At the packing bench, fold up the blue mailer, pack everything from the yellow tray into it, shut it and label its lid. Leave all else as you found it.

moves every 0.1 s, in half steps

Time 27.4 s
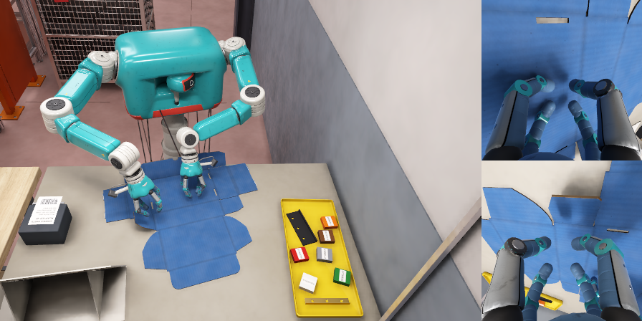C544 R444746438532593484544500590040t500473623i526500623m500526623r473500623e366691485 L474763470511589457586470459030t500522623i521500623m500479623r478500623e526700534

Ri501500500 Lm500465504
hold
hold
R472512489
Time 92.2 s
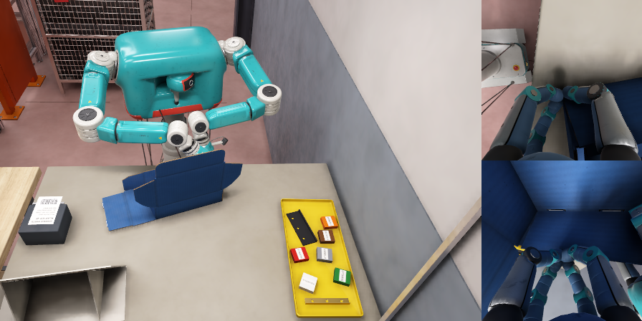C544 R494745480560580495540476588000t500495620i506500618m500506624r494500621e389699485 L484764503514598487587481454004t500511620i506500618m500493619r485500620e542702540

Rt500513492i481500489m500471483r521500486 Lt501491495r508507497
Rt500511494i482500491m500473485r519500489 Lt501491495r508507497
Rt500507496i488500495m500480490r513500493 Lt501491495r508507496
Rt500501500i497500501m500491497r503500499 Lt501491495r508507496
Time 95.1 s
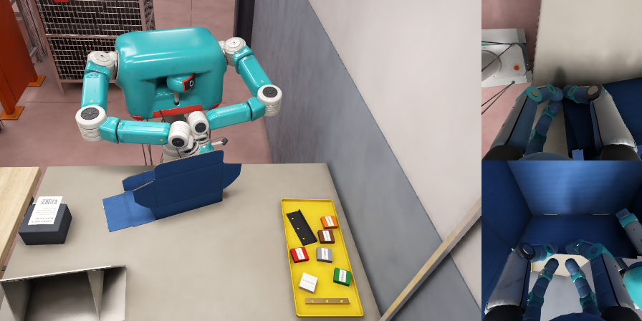C544 R491744480551586506536473589019t500483623i517500623m500516623r484500623e392698485 L484764503514598488587482454004t500510621i506500620m500493620r485500621e542702539

R496500500505492504500t500497500i504500500m500504500r496500500 Lt501494497r510504496
R496500500506494506500i502500500m500503500 Lt501494497r509504496
R496502500506494506500t500496500i503500500m500504500r496500500 Lt501494497r509504496
R496500500506492506500 Lt501494497r509504496
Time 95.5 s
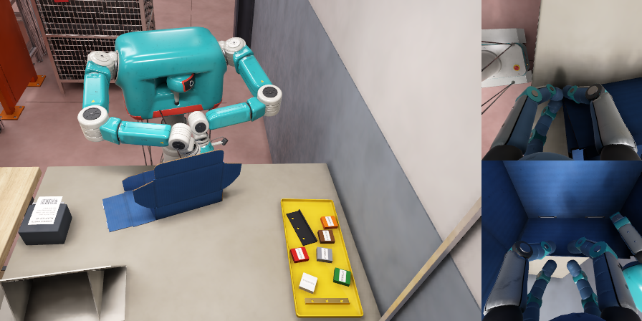C544 R491744480547587512532471590026t500480623i520500623m500519623r481500623e394698486 L484764503514598488587482454004t500511621i506500620m500493620r485500621e542702539

Rt500498500i502500500 Lt501493496r509504495
R498498501 Lt501494497r509504496
Lt501494497r509504496
Lt501494497r509504496
Lt501494497r509504496
Lt501494497r509504496
R500500500 Lt501494497r509504496
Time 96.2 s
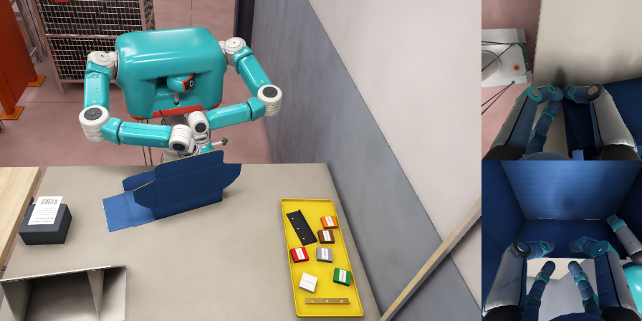C544 R490744480545588514530470590030t500478623i521500623m500521623r479500623e394698486 L484764503514598488587482454004t500510621i506500620m500493620r485500621e542702539

R498504501 Lt501494497r509504496
R497508499 Lt501494497r509504496
R497510499 Lt501494497r509504496
R497516499 Lt501493497r509504496
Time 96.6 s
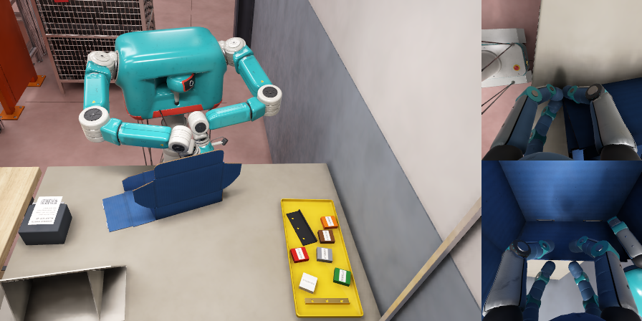C544 R490745480546588514530469590031t500478623i521500623m500522623r479500623e394699486 L484764503514598488587482454004t500510621i506500620m500493620r485500621e542702539

R496522500 Lt501493497r509504496
R496528500 Lt501493496r509504495
R495534499500500504500 Lt501493496r509504496
R493538500m500498502 Lt501493496r509504495
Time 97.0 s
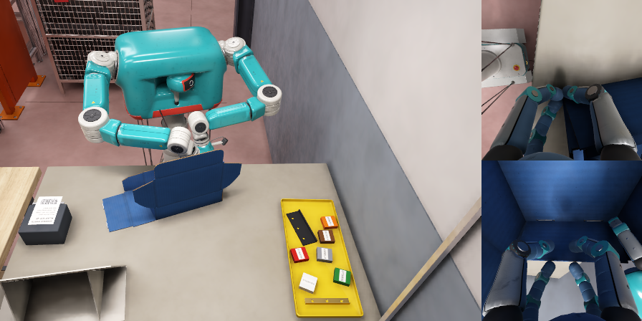C544 R490746479547587515530468590032t500478623i521500623m500524622r479500623e394700486 L484764503514598488587482454003t500510621i506500620m500493620r485500621e542702540

Lt501493496r510504495
Rr499500501 Lt501493496r510504495
Rm500496503 Lt501494497r510504496
Lt501494497r510504496
Lt501493497r510504496
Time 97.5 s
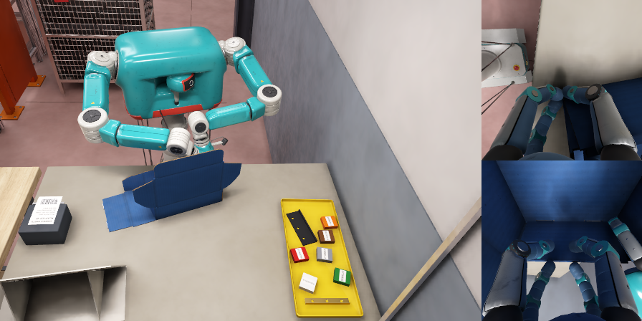C544 R490746479548586516530467590032t500478623i521500623m500524622r479500623e393700486 L484764503514598488587482454003t500510621i506500620m500493620r485500622e542702539

Rm500496503r499500501 Lt501493496r510504495
Rm500495502 Lt501493496r510504495
Rm500495502r499500501 Lt501493496r510504495
Rm500495502 Lt501494497r510504495
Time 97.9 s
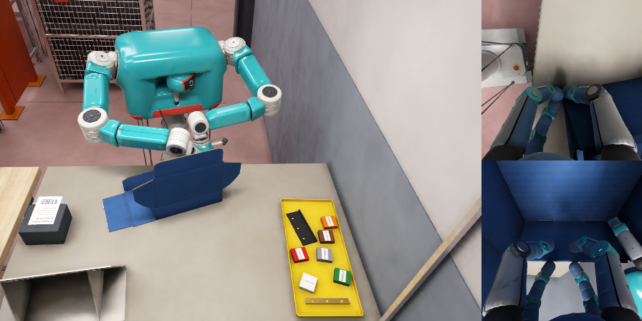C544 R490746479548586516530467590032t500478623i521500623m500523623r479500623e393701486 L484764503514598488587482454003t500510621i506500620m500493620r485500622e542702539

L502498499t501496498i495500497m500505497r507504496
R497538502m500494502 L502486499t501497499i497500499m500503499r504504498
L502474496t501499500i499500500m500501500r502503499
L501468495i499500500m500501500r503503499
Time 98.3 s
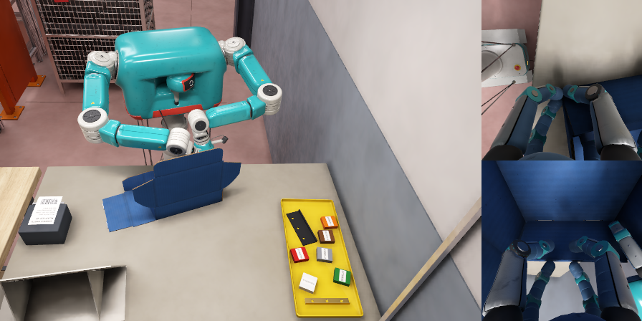C544 R490746479548586516530467589032t500478623i521500623m500523624r478500624e393701486 L484761503514598488587482454006t500511622i507500621m500492621r484500622e542701539

Rr500500499 L501474495i499500499m500501499r502503499
Rm500494501 L501486495i499500499m500501499r502503499
Li499500499m499500499r502503499
Lr502503499
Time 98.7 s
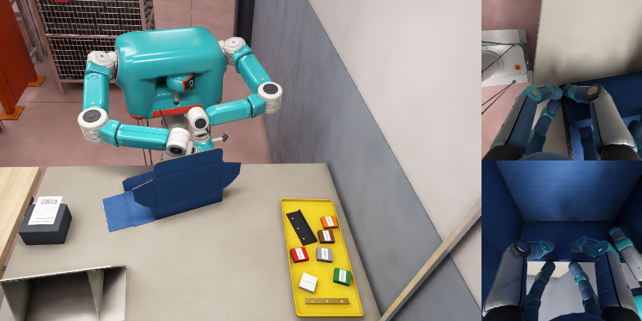C544 R489746479548586516530467589031t500478623i521500623m500522624r478500623e393701486 L484759503514598488587482454008t500512622i508500621m500490621r484500622e542700539

Lm500501499r502503499
Lt501499499r501502500
L501500497t501492495i490500494m500512493r511503494
L501506497t501483489i478500484m500524483r524502484
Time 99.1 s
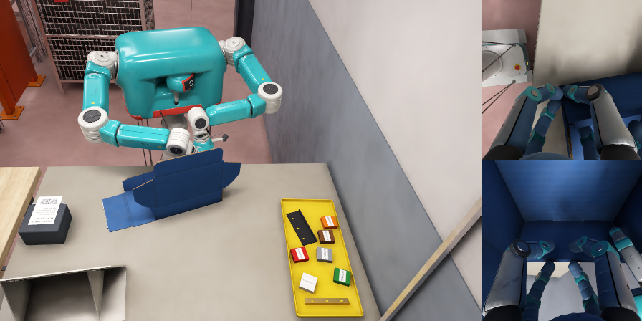C544 R490746480548586516530467590031t500478623i521500623m500522623r478500623e393701486 L484759503514598488587482454005t500511622i506500620m500492620r485500621e542700539

Rm500494500 L501510497t501476481i470500472m500532471r534502472
L501514497t501477482i471500473m500530473r533502474
L502518496t501478483i472500475r533502474
L502522496502500499500t501478483i472500475r533502474
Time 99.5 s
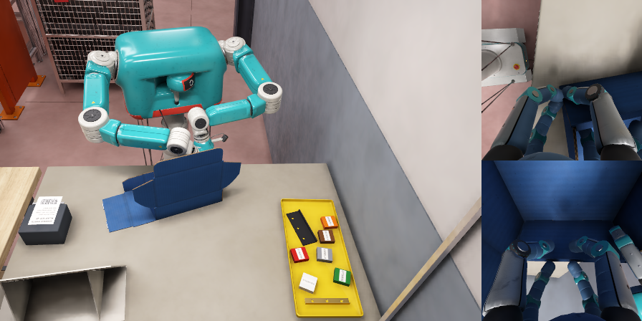C544 R490746480548587516530467590029t500478623i521500623m500520622r478500623e393701486 L484759503514598487587482454002t500510621i505500619m500494619r486500621e542700539

L502524496
Rm500497502 L502526496
hold
hold
R495512496m500498502e502490499 L502528496
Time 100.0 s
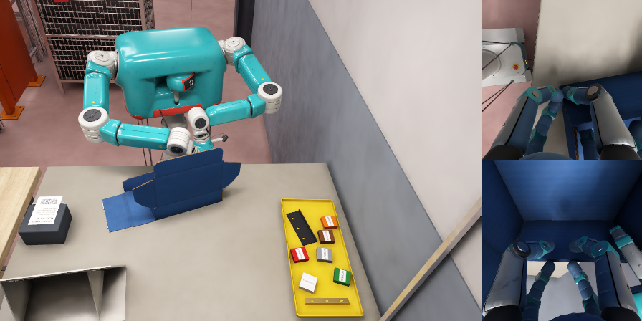C544 R490746480548587516530467590029t500478623i521500623m500520622r478500623e394701486 L484760503514598487587481454002t500510621i505500618m500494619r486500621e542700539

R492490495495500508500t500499500i501500500m500499502r499500500
R483476494489500509500m500499501
R468462489483502510500t500498500i502500500m500503500r498500500 L502526496
R450468483476504514500m500504499
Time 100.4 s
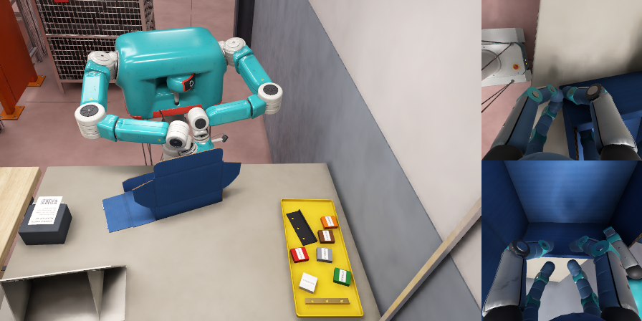C544 R485741479542590509532476591030t500477623i522500623m500520624r477500623e391694485 L484760503514598487587481454002t500510620i505500618m500494619r486500620e542700539

R439474480472504519500t500498500i503500500m500505499r497500500
R434478479470504520500
R433476477468504521500t500497500i503500500m500504500r497500500
R427478476470504520500e462452502
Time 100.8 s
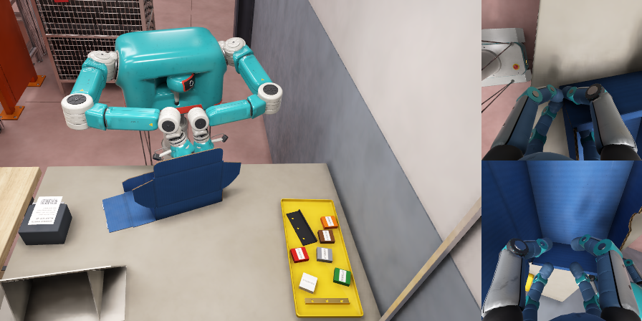C544 R471736474529595486537502593037t500475623i525500623m500525623r475500623e383684484 L484760503514598487587481454002t500510620i505500618m500494619r486500620e542700539

R422484474473504518500t500496500i504500500m500504500r497500500
R416492473480504514500i504500500m500504500r496500500
R411498471489502509500t500497500i504500500m500504500
R410504470497502506500t500496500i504500500m500504500r496500500
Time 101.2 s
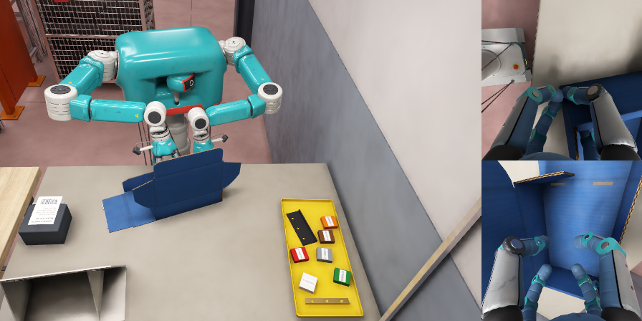C544 R452734469519594471538521590045t500471623i529500623m500529624r471500623e370678485 L484760503514598487587482454002t500510620i505500618m500494619r486500620e542700539

R410508470499500505500m500504500r496500500
R408508471499500505500t500495500i505500500m500505500r495500500
R408508471t500497500e424492524
R422508474499502503500t500496500i505500500m500504500r496500500
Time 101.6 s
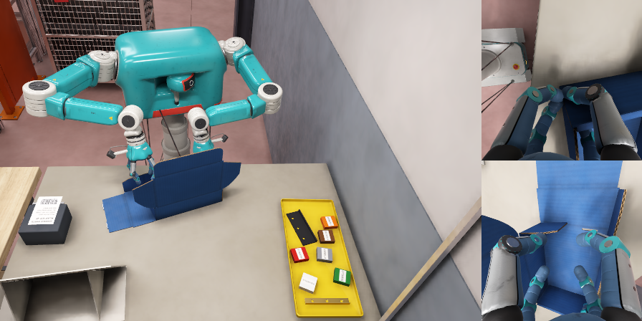C544 R432736463515594469538523590055t500466623i534500623m500534624r466500623e352678489 L484760503514598487587481454002t500510620i505500618m500494619r486500620e542700539

R438504478i503500500
R464502486499500503500
R487502494
hold
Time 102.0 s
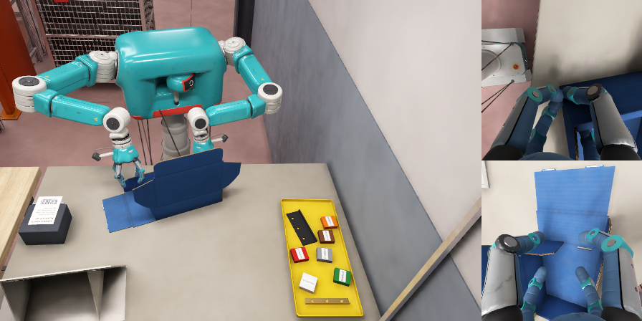C544 R423736460514594468538525589060t500463623i537500623m500536624r464500623e345677492 L484760503514598487587481454002t500510620i505500618m500494619r486500620e542700539

hold
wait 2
R501500495
R502502492
R503502494
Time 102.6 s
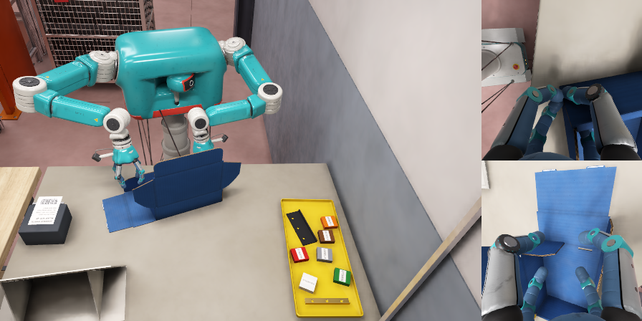C544 R423736459514594468538525589060t500463623i537500623m500536624r464500623e346677492 L484760503514598487587481454002t500510620i505500618m500494619r486500620e542700539

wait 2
L503524498t500479484i474500477m500527476r531500476
L503520498t500489493i486500490m500515490r517500490
L503516498t500501500i499500500m500501500r501500500
L503510498t500501500i501500500m500499500r499500500
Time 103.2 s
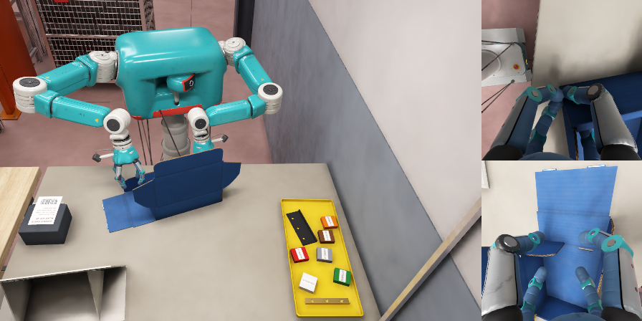C544 R423737459514594468538524589060t500463623i537500623m500536624r464500623e346678492 L484760503514598487587482454003t500511621i506500619m500494619r485500620e542700539

L503504498
L502498499t500501500i501500499m500499499r499500500
L499492503i500500499m500500499
L499482503t500511501i513500502m500488501r489500501
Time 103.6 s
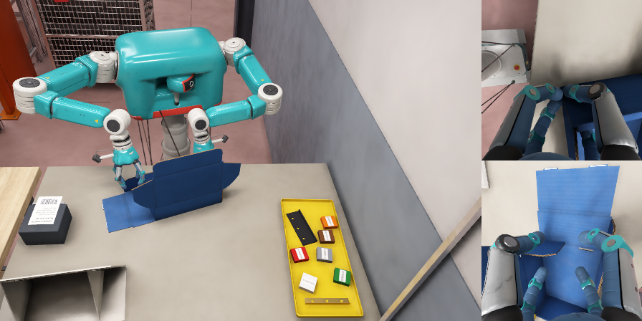C544 R424737459514594469538524589060t500463623i537500623m500536624r464500623e346678492 L484759502514598488587482454008t500513621i508500619m500491620r483500621e542700539

L499472503t500509501i510500502m500491502r492500501
L499468503t500515501i517500503m500484503r485500501
L499464503t500506501i510500502m500491502r495500501
L500450500t500506501i510500502m500490502r496500501
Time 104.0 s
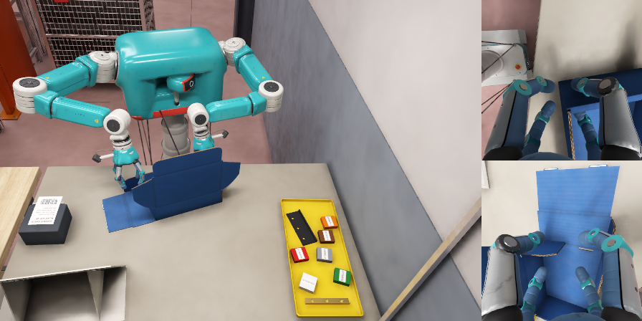C544 R424737459514594469538524589060t500463623i537500623m500536624r464500623e346677492 L484753502515598488587482454035t500526622i522500622m500478622r471500622e542696539

L503438494i506500501r500500501
L511440472499494505500i505500501m500495501
L519452449495488512500i502500500m500498500r501500500
L523482440494484513500i501500500m500499500
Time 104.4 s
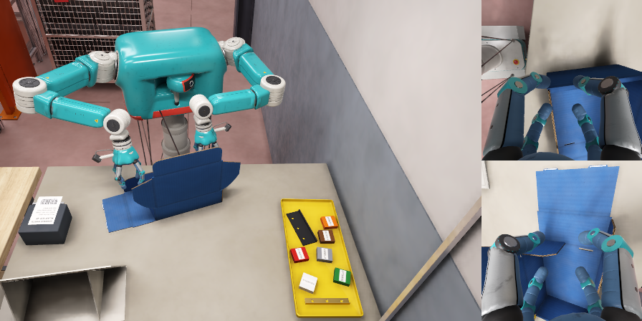C544 R423737459514594468538524589060t500463623i537500623m500536624r464500623e346677492 L487741496511599487590485458043t500529623i528500623m500472623r471500623e543690539

L521514446495486512500t500498500i498500500m500502500r503500500
L513542467497492506500t500495499i493500498m500508498r508500498
L503558489t500497500i497500500m500503500r503500500
L500560500t500495499i493500498m500507498r507500498
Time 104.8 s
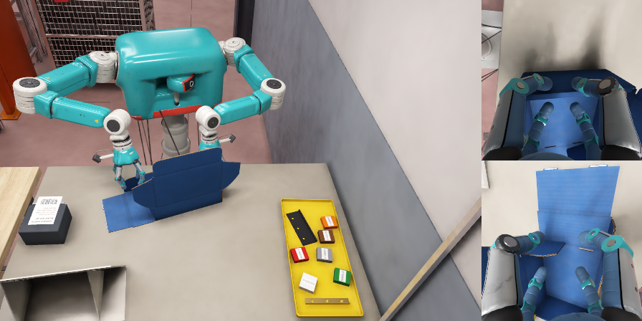C544 R424737459514594469538524589060t500463623i537500623m500536624r464500623e346678492 L489749488507599486593489465035t500525623i524500622m500476622r476500622e543695539

L501554502t500488495i483500493m500517493r517500493
L501532502t500498499i497500499m500504499r503500499
Lt500504502i506500503m500494503r495500503
L499498503500498500500i511500505m500489505r489500505
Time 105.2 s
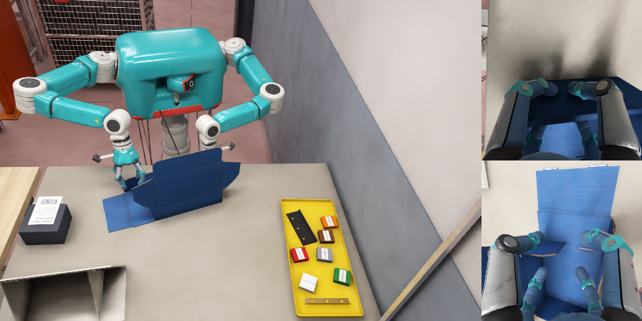C544 R424737459514594469538524589060t500463623i537500623m500536624r464500623e346677492 L490757488507599486593489465025t500521621i519500621m500482621r481500621e543700540

Lt500500502i502500503m500499503r499500503
Lt500496500i497500500m500504500r504500500
Lt500495500i494500500m500506500r506500500
Lt500495500i494500500m500507500r506500500
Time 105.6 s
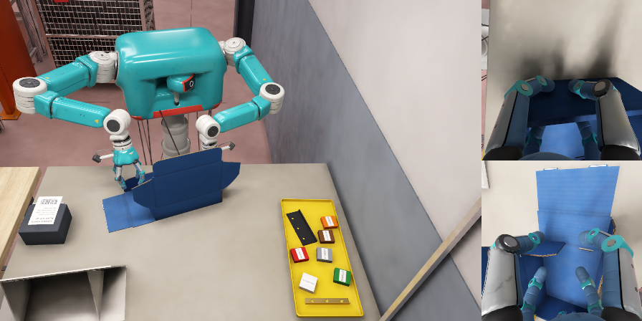C544 R424737459514594469538524589060t500463623i537500623m500536624r464500623e346677492 L490757488507599486593489465026t500520623i521500623m500481623r480500623e543700540

Lt500495500i495500500m500506500r506500500
Lt500495500i494500500m500506500r506500500
Lt500495500i494500499m500507499r506500499
Lt500498500i498500499m500503499r502500499
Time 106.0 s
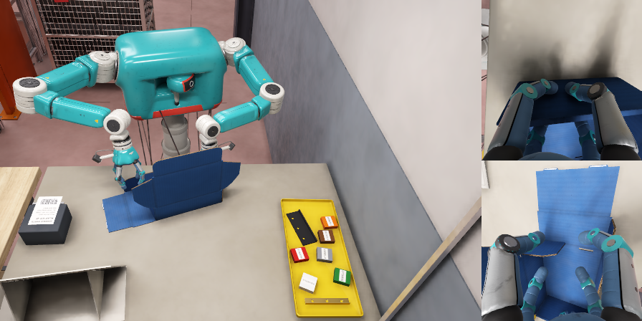C544 R424737459514594469538524589060t500463623i537500623m500536624r464500623e346678492 L490757488507599486593489465016t500515624i516500624m500486624r485500624e543700540

Lt500489494i484500491m500517490r517500490
L498498501t500479486i470500479m500530477r530500478
Lt500473479i463500468m500537466r537500467
Lt500475481i465500470m500536468r535500469
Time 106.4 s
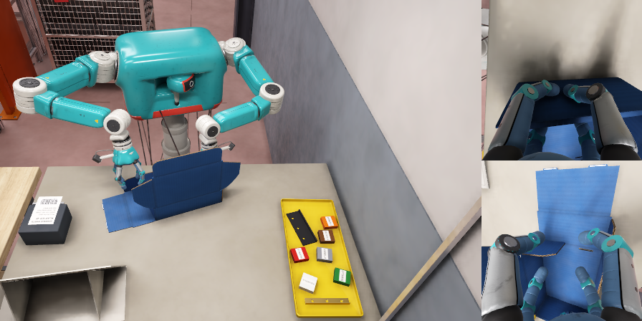C544 R424737459514594469538524589060t500463623i537500623m500536624r464500623e346678492 L489757488507599486593489465010t500512622i513500622m500489622r488500622e543700540

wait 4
L501498502
hold
hold
hold
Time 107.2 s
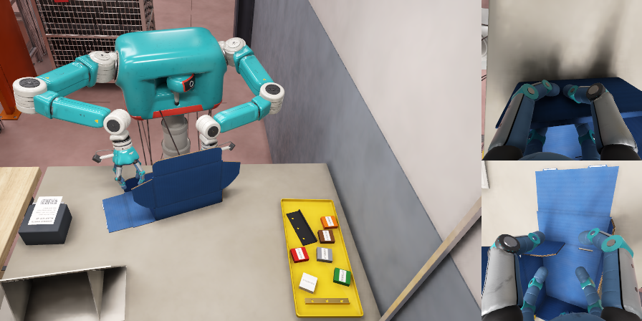C544 R424737459514594469538524589060t500463623i537500623m500536624r464500623e346678492 L490757488506599486593489465009t500512622i513500622m500489622r488500622e543700540

L517498501500502500500
L532498500500504500500
L538496498500504500500
L536496497500504500500
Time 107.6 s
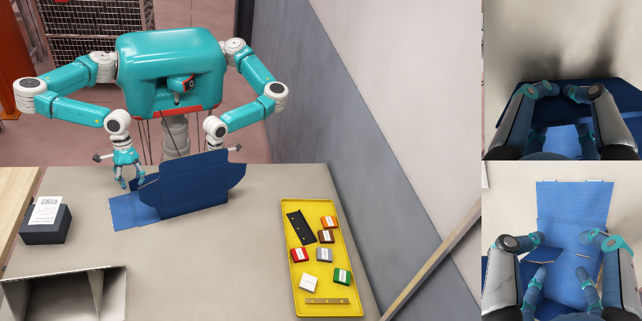C544 R424737459514594469538524589060t500463623i537500623m500536624r464500623e346678492 L496757487506599486592489463009t500512622i513500622m500489622r488500622e547700542

L536496497500504500500
L531498498499504498500
L519498500
L505498501502502499500
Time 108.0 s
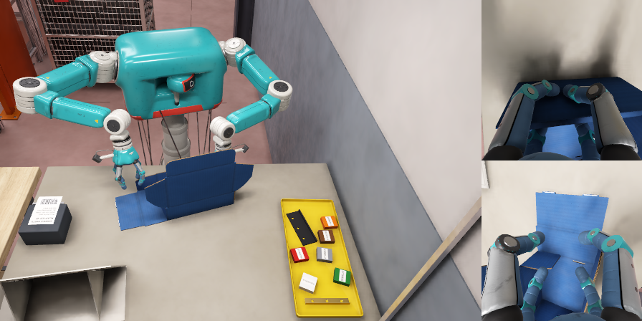C544 R424737459514594469538524589060t500463623i537500623m500536624r464500623e346678492 L502757487506599485591489461009t500512622i513500622m500489622r488500622e551699544

L501496502
hold
hold
L498502501
L498508501
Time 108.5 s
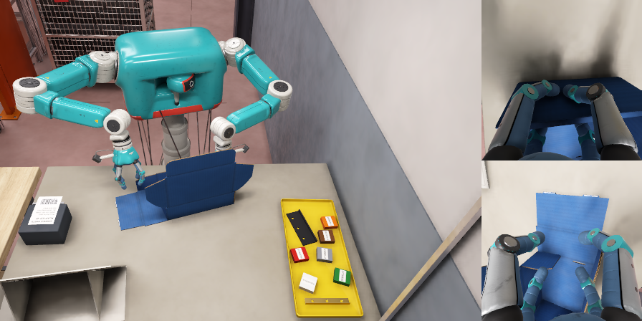C544 R424737459514594469538524589060t500463623i537500623m500536624r464500623e346678492 L502757487505599486591489460009t500512622i513500622m500489622r488500622e551700544

L499512503
L499518503
L499522503
L499524503
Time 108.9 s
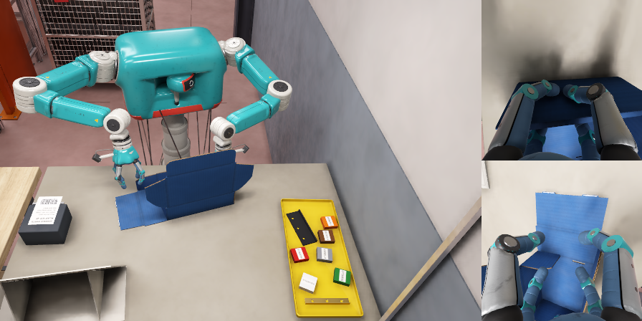C544 R423737459514594468538525589060t500463623i537500623m500536624r464500623e346677492 L502757487505599485591489460009t500512622i513500622m500489622r488500622e551700544

L501526502
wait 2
R489502490500502500500t500497500i503500500m500503500r497500500 L499528503
R478506483500506500500t500496500i504500500m500504500r496500500
R473508481502506499500t500495500i505500500m500505500r495500500
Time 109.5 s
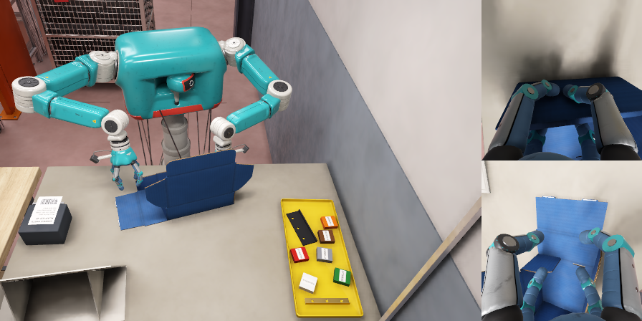C544 R421737458513594468540525588064t500461623i538500623m500538624r462500623e344678492 L502757487506599485591489460009t500512621i513500622m500489622r488500622e551700544

R473512486500506500500t500497500
R471522498500504500500t500498500i503500500m500503500r497500500
R468536512
R466552529500502500500t500499500
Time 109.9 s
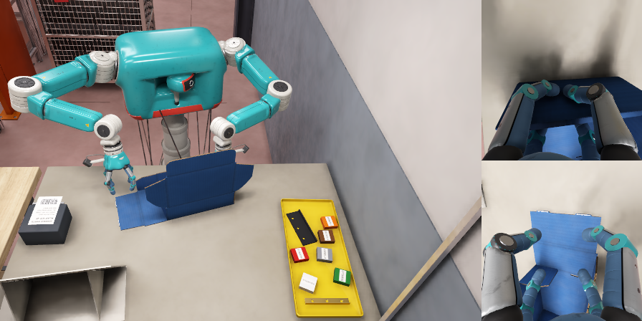C544 R414743458513594468542524587071t500458623i542500623m500542624r458500623e339680495 L502757487506599485591489460009t500512621i513500622m500489622r488500622e551700544

R473564544
R499562545
R529548534
R547526512
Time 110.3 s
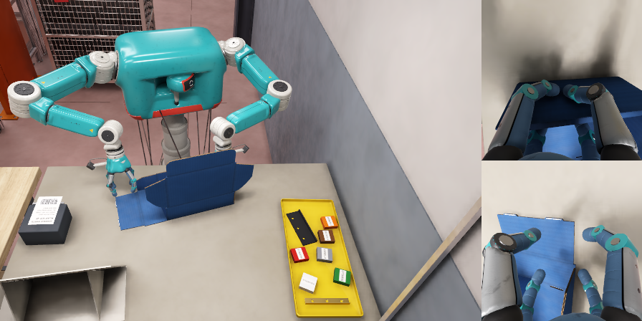C544 R414756467513594468543524587071t500458623i542500623m500542624r458500623e338686495 L502757487506599485591489460009t500512622i513500622m500489622r488500622e551700544

R548506488
R542492461497500499500
R537484448495500499500e536494483
R543478451494500497500
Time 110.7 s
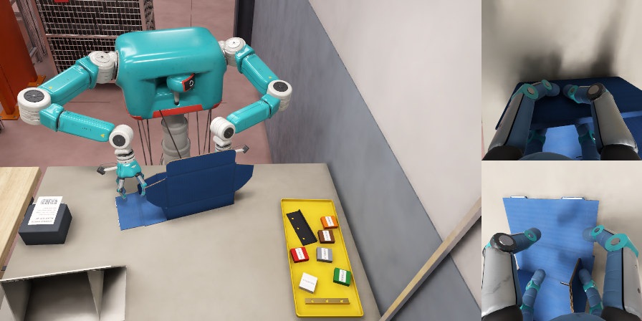C544 R423755460513593466543526587073t500458623i542500623m500543624r458500623e347687490 L502757487506599485591489460009t500512622i513500622m500489622r488500622e551700544

R552474462492500495500m500499499
R558476477496500498500
R562478491503500501500
R559486505515500498500
